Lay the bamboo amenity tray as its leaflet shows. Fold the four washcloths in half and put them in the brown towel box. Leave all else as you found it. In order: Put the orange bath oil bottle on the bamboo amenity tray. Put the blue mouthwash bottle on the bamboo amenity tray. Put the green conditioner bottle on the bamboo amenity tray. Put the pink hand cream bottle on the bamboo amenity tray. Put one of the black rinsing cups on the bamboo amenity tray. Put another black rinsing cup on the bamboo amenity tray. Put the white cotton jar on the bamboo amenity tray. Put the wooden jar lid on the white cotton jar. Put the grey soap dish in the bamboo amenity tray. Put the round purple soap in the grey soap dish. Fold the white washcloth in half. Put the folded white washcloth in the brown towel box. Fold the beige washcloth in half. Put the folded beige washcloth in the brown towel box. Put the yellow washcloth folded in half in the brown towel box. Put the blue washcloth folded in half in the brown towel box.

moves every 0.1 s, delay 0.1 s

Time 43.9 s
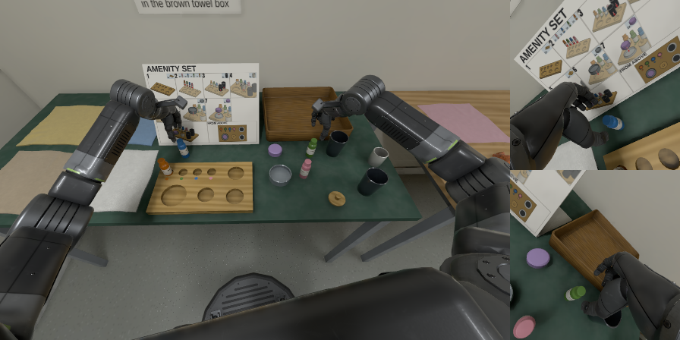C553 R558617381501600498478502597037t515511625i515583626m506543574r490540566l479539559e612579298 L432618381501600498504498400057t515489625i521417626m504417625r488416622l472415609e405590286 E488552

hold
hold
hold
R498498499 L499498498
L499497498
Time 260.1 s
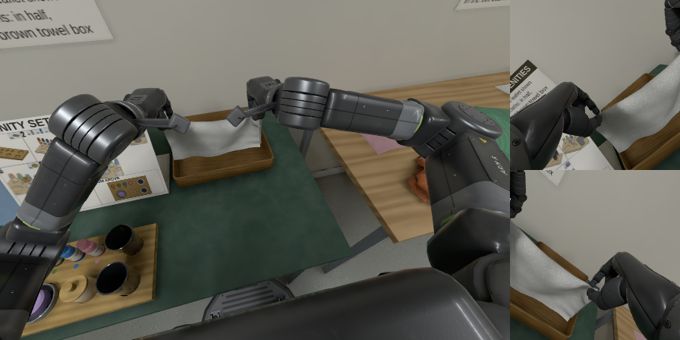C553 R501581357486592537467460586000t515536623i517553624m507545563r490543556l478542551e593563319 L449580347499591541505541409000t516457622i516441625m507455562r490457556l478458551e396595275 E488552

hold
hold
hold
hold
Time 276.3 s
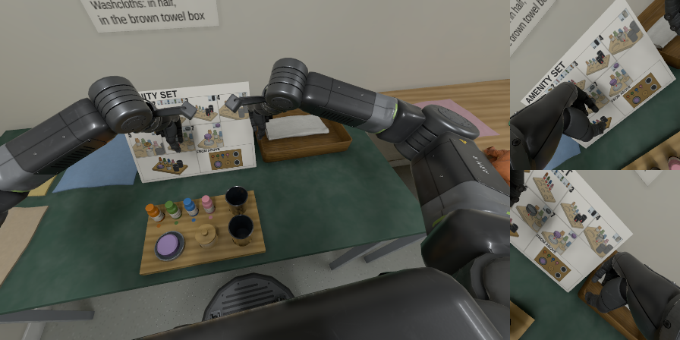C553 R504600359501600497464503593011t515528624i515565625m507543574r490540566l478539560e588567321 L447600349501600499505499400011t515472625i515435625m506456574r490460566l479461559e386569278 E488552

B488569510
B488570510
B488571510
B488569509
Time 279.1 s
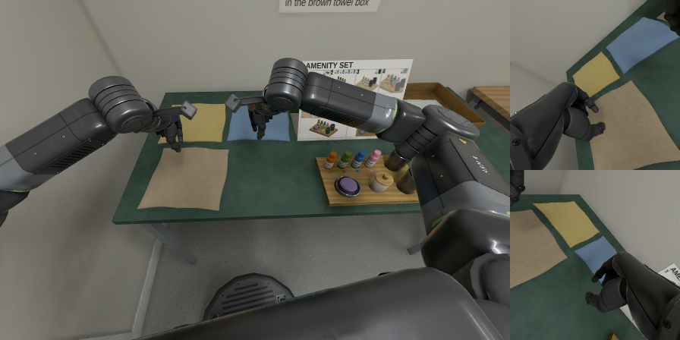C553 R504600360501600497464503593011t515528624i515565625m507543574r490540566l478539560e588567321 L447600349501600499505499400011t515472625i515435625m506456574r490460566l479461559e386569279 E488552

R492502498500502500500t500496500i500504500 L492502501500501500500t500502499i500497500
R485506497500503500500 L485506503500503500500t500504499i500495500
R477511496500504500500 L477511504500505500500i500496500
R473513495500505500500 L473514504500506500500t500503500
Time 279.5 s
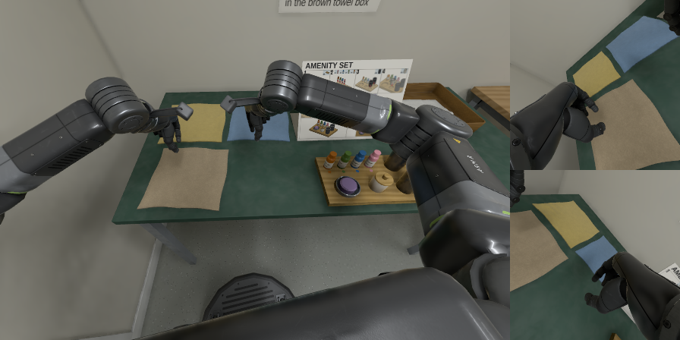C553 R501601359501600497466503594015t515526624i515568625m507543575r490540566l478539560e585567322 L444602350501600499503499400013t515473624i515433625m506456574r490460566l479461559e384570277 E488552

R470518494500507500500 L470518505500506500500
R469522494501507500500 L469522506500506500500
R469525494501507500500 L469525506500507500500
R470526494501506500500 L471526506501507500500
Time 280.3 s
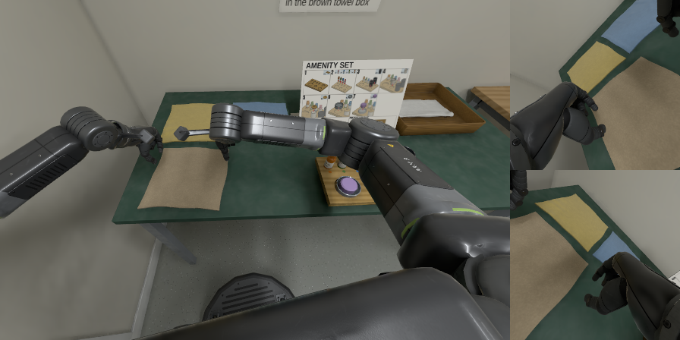C553 R477620356501600497482503598016t515525624i515569625m507544575r490540566l478539560e560577325 L422621355501600498486499401018t515476624i515431625m506456574r490460566l479461559e377575264 E488552

R488532498501503500500e484515494 L487530504
R489529498 L491529502500501500500
R492524498 L494525500501501500500
R494521498500501501500 L497522499
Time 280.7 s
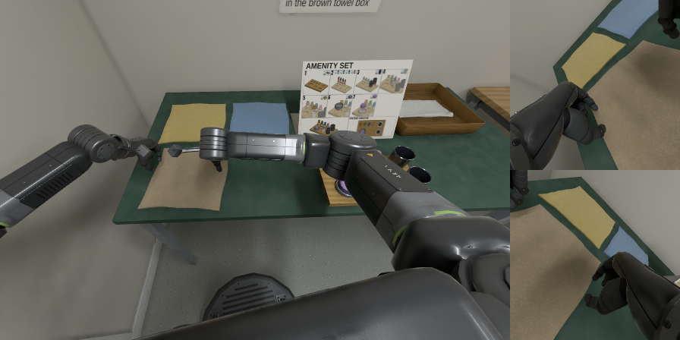C553 R471633355501600498486502599016t515525624i515569625m507544575r490540566l478539560e553584323 L415634356501600498483498402018t515476624i515431625m506456574r490460566l479461559e378579262 E488552

R497519498 L499519499
R498516498 L500515500
R499513499 L500511499
R499509499 L500507499
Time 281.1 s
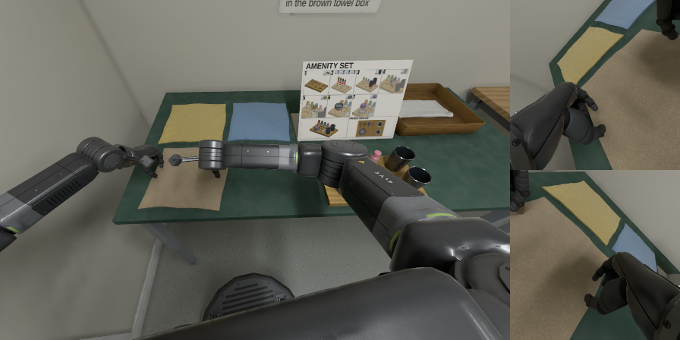C553 R469642355500600497487503599016t515525624i515569625m507544575r490540566l478539560e550589321 L414643356501600499482499402018t515476624i515431625m506456574r490460566l479461559e379583261 E488552

L500503498
R501501499
hold
hold
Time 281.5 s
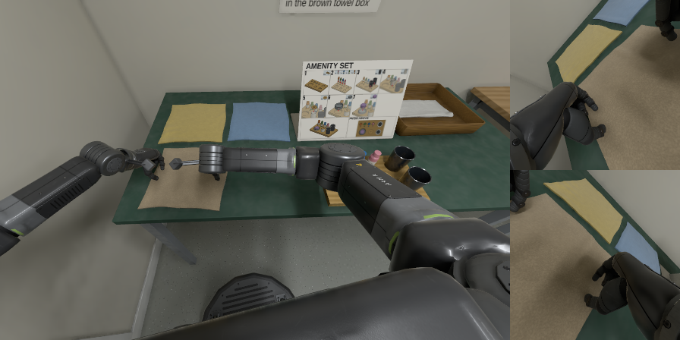C553 R468644355500600498487502599016t515525624i515569625m507544575r490540566l478539560e550590320 L414645356501600499482499402018t515476624i515431625m506456574r490460566l479461559e379583261 E488552

hold
hold
R502499499 L502498500
hold
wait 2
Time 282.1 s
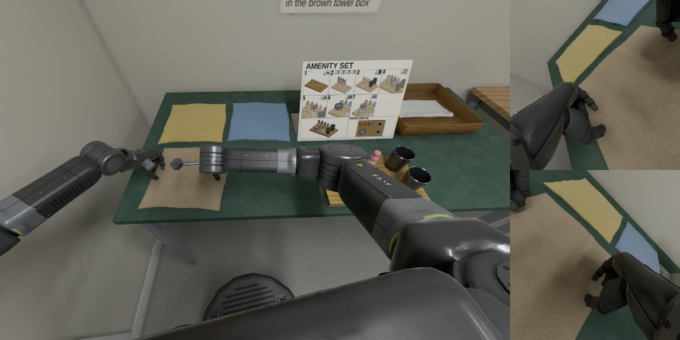C553 R469644355500600498487502599016t515525624i515569625m507544575r490540566l478539560e550590320 L414645356501600499482499402018t515476624i515431625m506456574r490460566l479461559e379583261 E488552

R501499500
R501500500 L501500499
R501501500 L501501499
R501502499 L501502499
R501502499 L501502499
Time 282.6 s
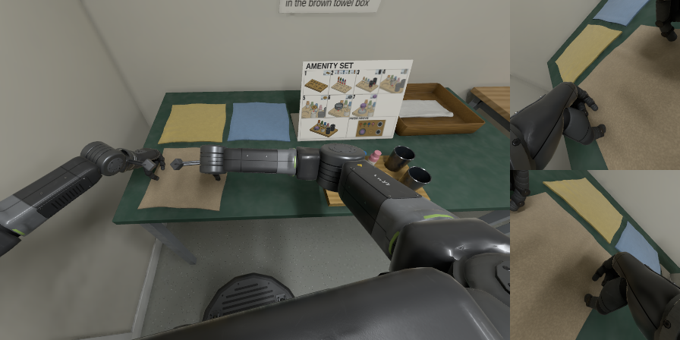C553 R469645355500600498487502599016t515525624i515569625m507544575r490540566l478539560e550590320 L414645356501600499482499402018t515476624i515431625m506456574r490460566l479461559e379583261 E488552

R501502499 L501502499
R501502499 L501501500
R501502499 L501501500
R501502499 L502502499
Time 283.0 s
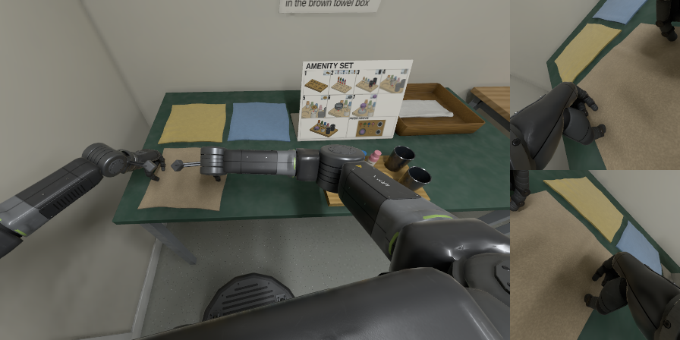C553 R469646355500600498487502599016t515525624i515569625m507544575r490540566l478539560e550590320 L414646356501600499482499402018t515476624i515431625m506456574r490460566l479461559e379584261 E488552

R501502499 L501502499
R501502499 L501502499
Ri500501500 L501502499
R501502499 L501502499
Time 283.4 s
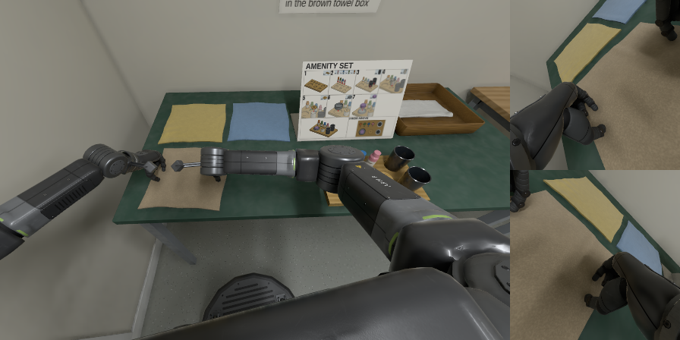C553 R468647355500600498487502599017t515525624i515569625m507544575r490540566l478539560e550591320 L414647357501600499482499402017t515476624i515431625m506456574r490460566l479461559e379584261 E488552

Rt500499501 Li499500500
hold
Ri500501501
Li500499500
Lt501499501
Rt500506500i500495500 Lt500495500i500505500
Ri500494500 Li500504500
Rt500507500i500493500 Lt500494500i500505500
Rt501503499i501492499 Lt501494500i501507500
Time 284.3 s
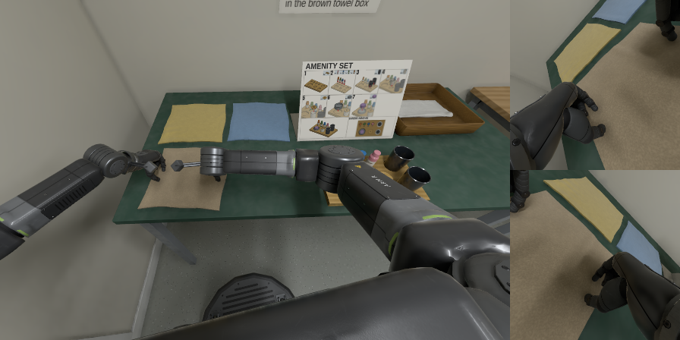C553 R468646355500600498487502599015t514526625i515568626m507543574r490540566l478539560e550591320 L414647357501600499482499402016t514475625i515432626m506456574r490460566l479461559e379584262 E488552

R502502500i501492499 Lt501498500
Ri501492499 Li501508499
Ri501493500 Li501509499
Rt501502500i501493500 Li501509499
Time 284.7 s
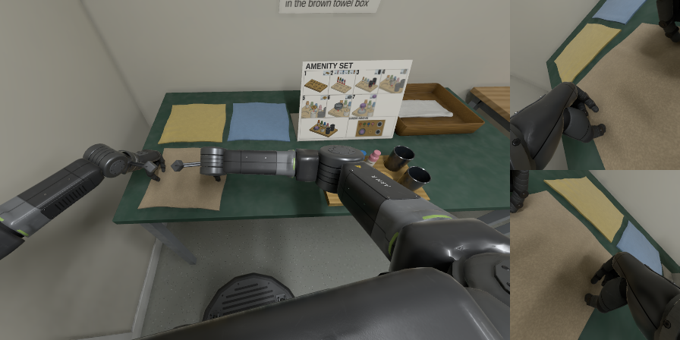C553 R468647355500600498487502599012t514526625i515561626m507543574r490540566l478539560e550591320 L414647357501600499482499402015t515475625i515435626m506456574r490460566l479461559e379584262 E488552

Ri501492499 Lt500498499
Rt500503500 Lt500493499
Rt501511498i502488496m500500499r500500499l501500499 L501502499t501486497i502512496m500500499r500500498l500499499
Rt501518496i503483494m500500497r500500497l501500497 Lt502480495i503518493m500500497r500500497l501500497
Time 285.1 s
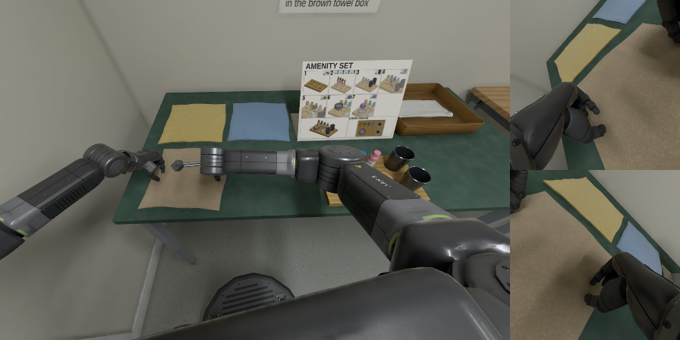C553 R468646355500600498487502599010t515525625i516557627m507543574r490540566l478539560e550591320 L414647357501600499482500402013t515476625i516439626m506456574r490460566l479461559e379584261 E488552

Rt502521494i503481492 Lt502480494i503519492
Rm500500497r500500497 L501501499i502511495m500500497r500500497l501499497
Rt502517495m500500497r500500497l501500498 Li501506498m500500497r500500497l501499497
R501502500t501516495i496491496m500500497l501500498 Lt501491497m500500497
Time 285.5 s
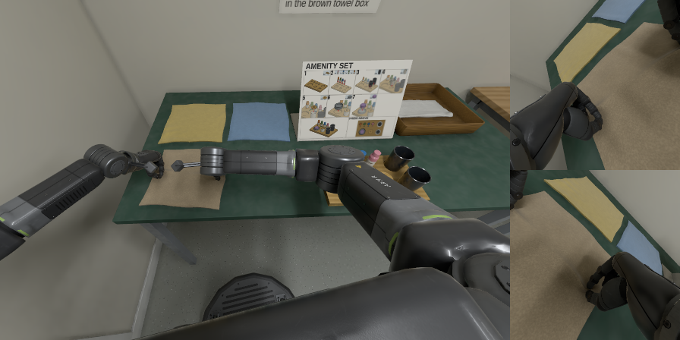C553 R469647355500600498487502599000t516532624i523546623m507544571r490540563l479539557e550591320 L414648357501600499482499402000t515462622i518454621m506456571r490460563l479461556e379585262 E488552

Ri495493497m500500497r500500497l500500498 Li501506498m500500497r500500497l500500498
Rt501517495i496491496m500500497r500500497l500500498 Lt502489497i501508497m500500497l500500498
Ri500488495m500500497l500500498 Li501509497m500500497r500499497l500500498
Rm500500497r500501498l500501498 Li501509496m500500497l500499498
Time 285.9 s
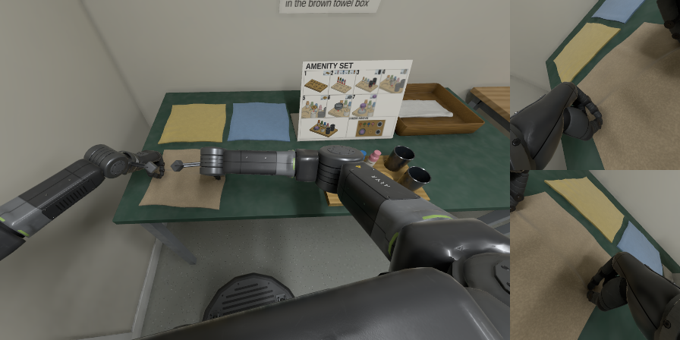C553 R468647355500600498487502599000t513533624i519547624m507544568r490540559l479540554e550591320 L414648357501600499482499402000t515462622i518452623m506456567r490460559l479460553e380585261 E488552

R503500500t504518494i502487494m500500497r500501498l500501498 L501498500t502488496i501510496m500500497r500499498
R503498499i502487494 L501497500m500499498r500499499
R502496499i502487494m500501498r500501499l500501499 L501494500t502487496r500499499l500499499
R502494499l500501499 L500492499i502510496m500499499r500499499
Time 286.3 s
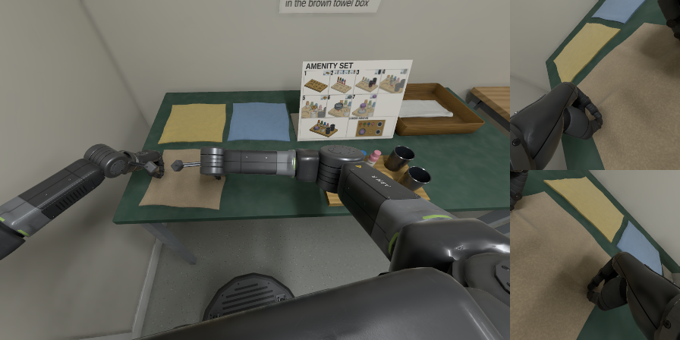C553 R469646355500600497487502599000t513533624i518546624m507544564r490541557l479541552e550591320 L414647356501600499482499402000t515462623i517453623m506456563r490459557l479459552e379584261 E488552

R501492499r499502499 L500490499500501500500i502511495r499499499
R501491499t504519494i503485493 L501490499t502486495r499498499
R501499499 L501499499500500500500t501500501i499496502m500501512r500502510l501503509
Lt501498501i499498501
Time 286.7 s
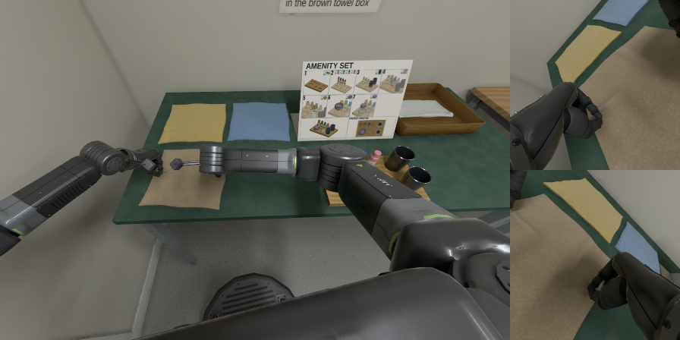C553 R469644354500600498487502599000t511538623i518543623m507545563r490542556l478542551e551590320 L414644356501600499481499402000t514462623i519453623m506455563r490458556l478458551e379583261 E488552

Lt501497501i498497501
Rt506515495 Lt501495500m500500503
Lt501497499
Lt501491497i501508498m500500498r500499499l500499499
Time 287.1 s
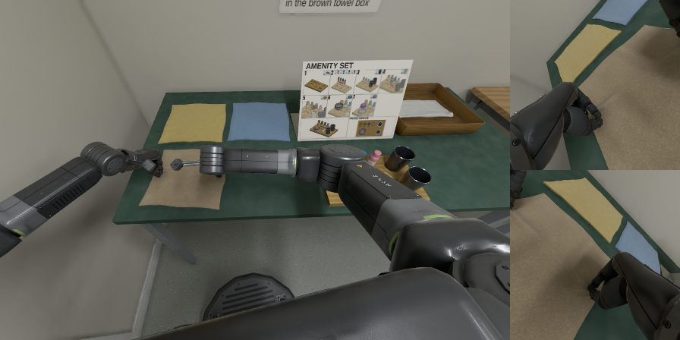C553 R469645354500600498487502599000t510538623i518544623m507545563r490543556l478542551e551590320 L414645356501600499482499402000t514461625i517449625m506456574r490460566l479461560e379584261 E488552

R501496499 L501496499t502485494i502515494m500500497r500500497l500500497
R501493500i503487493 L501493499t502483493i503518492m500500497l501500497
R501493500 L501493499t502488496i499510496m500500497r500500497l501500497
Lt503492498i495501499m500500497r500500497l501499497
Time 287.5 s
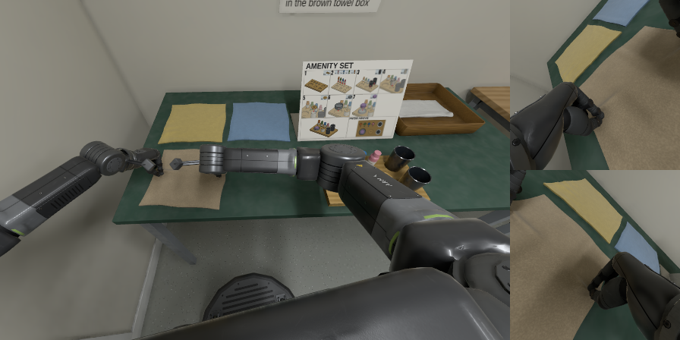C553 R469644354500600498487502599000t510538623i518543623m507545563r490543556l478542551e551590320 L414644356501600499482499402000t513457623i524457623m506456572r490460564l479461557e379583261 E488552

Lt505493499i498504498m500500497r500500497
Lt506495499i499504498m500500497r500499497l500499498
Ri502490495 Lt508487496i502512495m500500497l500499498
R501499498t507514496i502492496 Lt509489496i502510495
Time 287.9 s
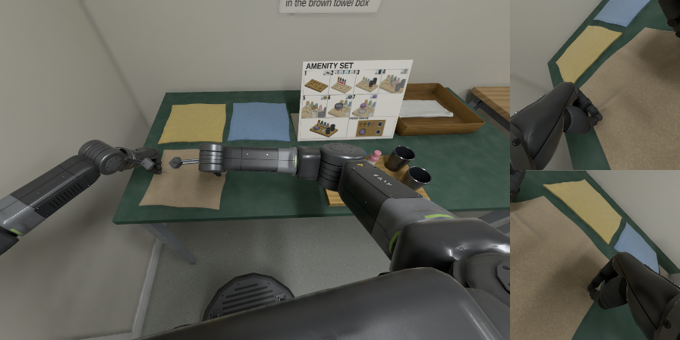C553 R469643354500600498487502599000t510538623i518543623m507545563r490543556l478542551e551590320 L414644356501600499482499402000t508454622i518455623m506456568r490460560l479460554e379583261 E488552

R502497496500501500500t506504499i500503501m500500503r500499502l500499501 L502496500500502500500t508500500i500499500m500500501r500500501l501500501
R502495494500502500500t505489501i498520503m500498507r500499503l501499503 L502494500t507518502i498480503m500500505r500500502l500501502
Rt505480502i498527503m500499507r500499506l501498507 L501495500500502501500t506525502i497470503m500500507r500501506l500501506
R501499498i498524501m500500506r500499505l501498507 L501498500t506526502i498475502m500500506
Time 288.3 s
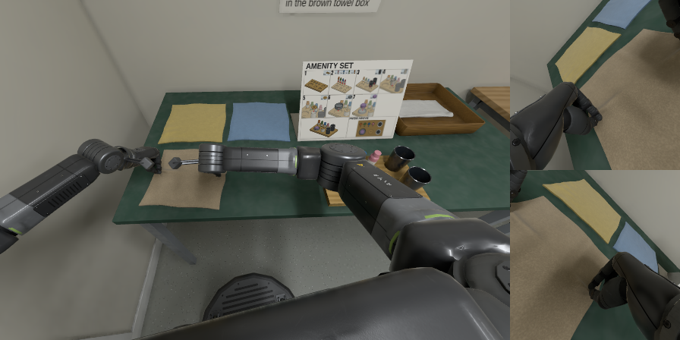C553 R469642353500600498488502599000t512538623i517549624m507544566r490542558l478541552e551590320 L414643356501600499480499402000t508456622i518454623m506456568r490459560l479460554e379583261 E488552

R500502499i499515500m500500502 L501501500t503516501i499483500m500500502r500500504
R500504499m500500502r500500502 L502503500m500500501
R500505499m499500503r500500502l500500501 L501504499
R501504499r500500502 L501504499
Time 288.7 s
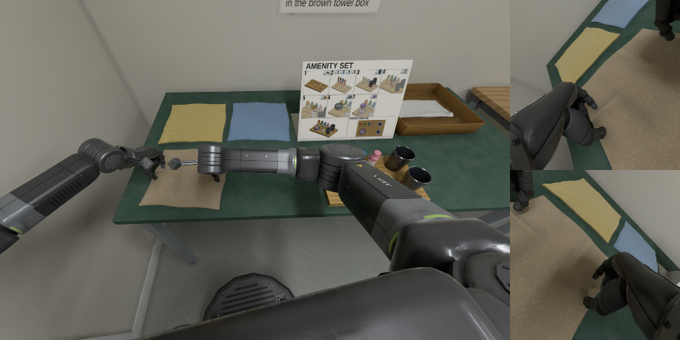C553 R469643353500600497488503599024t515519625i515574626m507543571r490541563l479539559e550590320 L414643356500600498479499402025t515481624i516426626m506456574r491460566l479460559e379583261 E488552

R501502499r500500502 L501502499
Rm500500501
hold
hold
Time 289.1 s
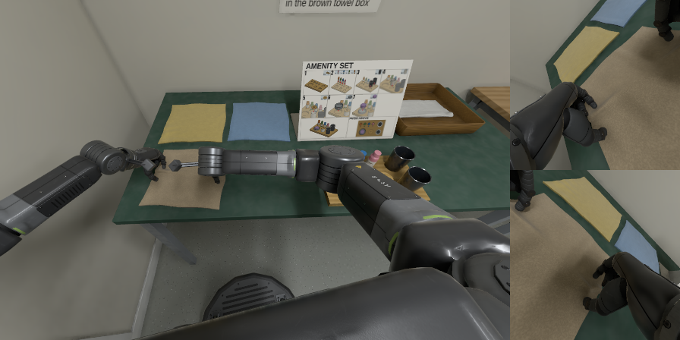C553 R469644353500600497488503599025t515519625i515575626m506543574r490541565l478539559e550591320 L415645356500600498479499402026t515482625i515425626m506456574r491460566l479460559e379583261 E488552

Rr500499501 L501499499
R501501499 L501501499
R501503499 L501503499
R501504499 L501504500
R501503500 L501503500
R501503500 L501503500
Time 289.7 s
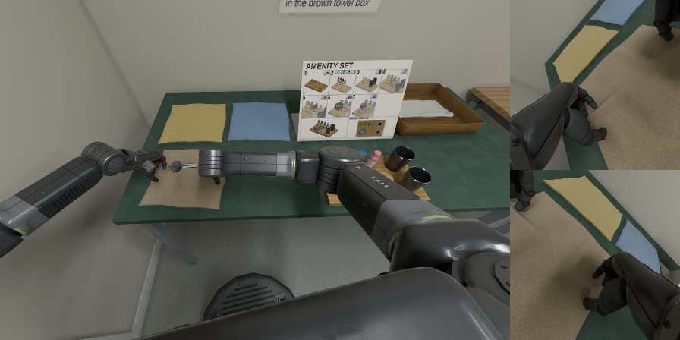C553 R469646353500600497488503599025t515519625i515575626m506543574r490540566l478539559e550591319 L414646356500600498479498402026t515482625i515425626m506456574r491460566l479460559e379584261 E488552

R501504499 L501503499
R501504499 L501504499
R501505499t500500499i500501499 L501504499
L501504499i499500500
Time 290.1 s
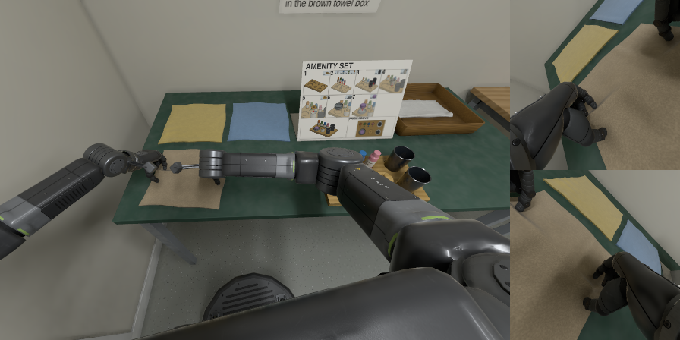C553 R468647353500600498488502599025t515519625i515575626m506543574r490540566l478539559e549592320 L414647357500600499479499402026t515482625i515425625m506456574r491460566l479460559e380585262 E488552

hold
R502503500 L501505499t501499500
Rt501505500i501496500m500500499r500500499 Li500499500
R501504500t501511499i501489499m500500497r500500497l501501498
Rt502517497i502483497 L500504499
Rt501516497i501485497m500500497r500500497l501501497
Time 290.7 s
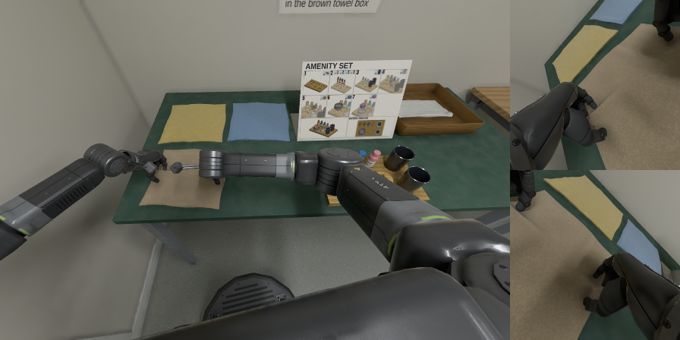C553 R468647353500600498488502599025t515519624i515574625m506543573r490540565l479539559e549592320 L414647357500600499479499402026t514482624i515425625m506456574r491460566l479460559e380585262 E488552

Rt502513498i501492499m500500497r500500497
Rt501507500i499500501m500500497r500500497l500500498
Rt501505500i499504502m500500497r500500497l500500498 Lt502499500
Rt501504500m500500497r500500497l500500498 Lt502498500
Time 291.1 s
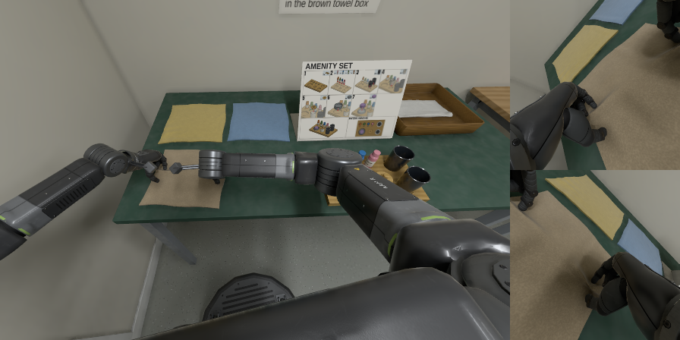C553 R468647353500600497488503599012t514525623i516561623m506543569r490540562l479540556e549592320 L414647357500600499479499402026t514482624i515425625m506456574r491460566l479460559e380585262 E488552

Rt502510499i500498500m500500497r500501498l500501498 Lt501495500i500504500
Rt502511498i500496499m500500497r500501498l500501498
R503503502t502512498i500496499m500501498r500501498l500501498
Rt502512498i501496499m500501498r500501498l500501498 L501505500t500499500i500505500
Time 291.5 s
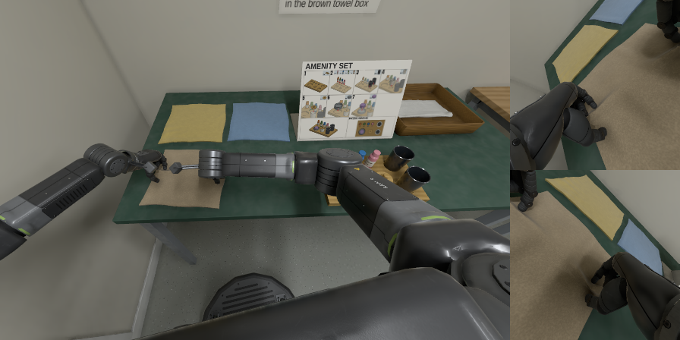C553 R468647353500600497488503599012t514525624i516561624m506543565r490540559l478541553e549592320 L414647357501600499479499402026t514481625i515425625m506456574r491460566l479460559e380585262 E488552

Rt502512498
R502504503i501497500m500501499r500501499 Lt501499500i500506500
Rt502512498m500501499r500501499 Li500506500
Ri500497499 L500505499i500507500
Rt502513497i500497499r499501499 Li500503500
Ri500496499 Lt501493499i501508498
R503503504 Lt502488498i502513497m500500497r499500497l500500498
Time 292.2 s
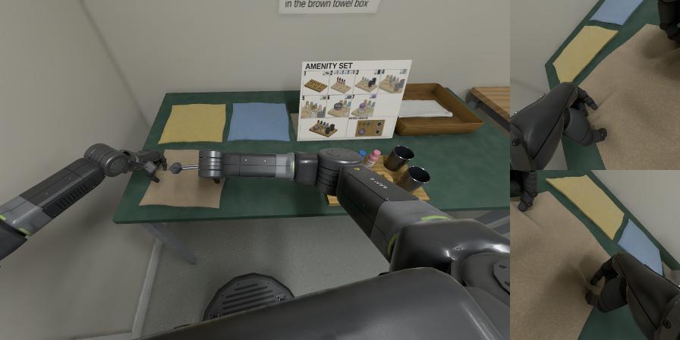C553 R468647353500600497488503599008t514528624i517557623m506545563r490542556l478542551e549592320 L414647358501600500479500402026t514483625i514427626m506456574r491460566l479460559e380585263 E488552

Lt502486498i502515497
Lm500500497l501500497
R502503503t501509498 Lm500500497r500500497
Lt501487498i500504499m500500497l501499498
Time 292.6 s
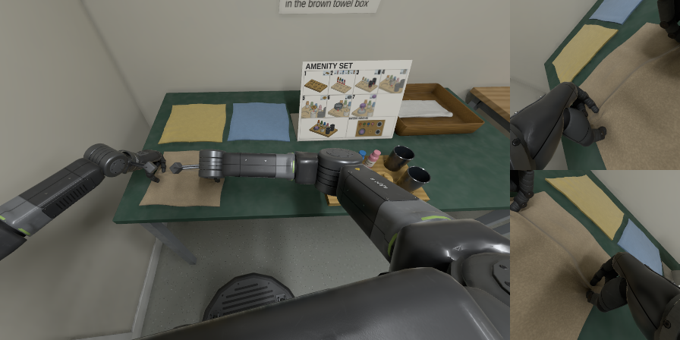C553 R468647353500600497488503599003t515532623i517555623m506545563r490542556l478542551e549592320 L414647357500600499479499402018t515480624i516438624m506456571r490460563l479460557e380585262 E488552

R502504503 Lt501487498i500504499m500500497r500500497l500500498
Rt501510498i500497500 Lt501487498m500500497r500500497l500500498
Lt501487498i500504499m500500497l500500498
Ri500497499 L501503502t501487498m500500497r500499497l500499498
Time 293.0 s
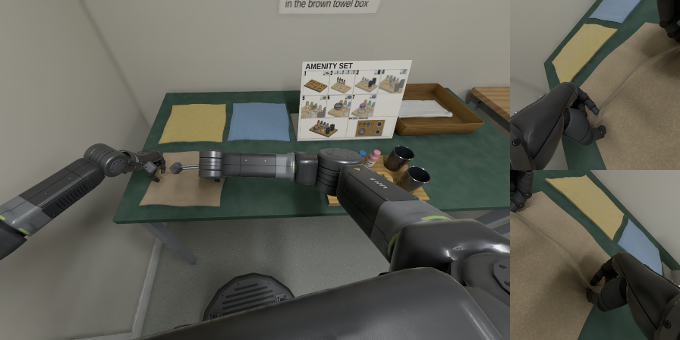C553 R468647353500600497488503599003t514532624i517555623m506545563r490542556l478542551e549592320 L414647357500600498479498402014t515478624i516442623m507456567r490460560l479460555e380585263 E488552

Rt502511497i501496498 Lt501487498m500500497l500499498
Lt501487498i500502500m500499498l500499498
Li500502500m500499498r500499499
Ri500496499 Lt501487498i500503500m500499499l500499499
